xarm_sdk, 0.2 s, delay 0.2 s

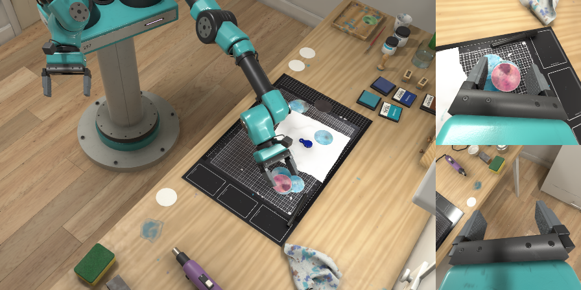R 564 -362 272, 71 -42 -57, -51 -86 0, 93. L 1005 84 46, 87 -4 -50, -7 -100 -6, 71. Camera 1461 -536 1175, -47 37 -80, 56 82 5
right.set_servo_cartesian([563.5, -362.4, 271.8, 179.9, -55.3, -30.5])
right.set_gripper_position(839)
left.set_servo_cartesian([1004.8, 84.0, 46.1, -173.5, -60.0, -9.9])
left.set_gripper_position(642)

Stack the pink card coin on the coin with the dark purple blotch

right.set_servo_cartesian([563.6, -362.5, 271.7, 179.8, -55.3, -30.4])
left.set_servo_cartesian([972.3, 85.2, 103.6, -173.6, -59.9, -9.8])
left.set_gripper_position(850)
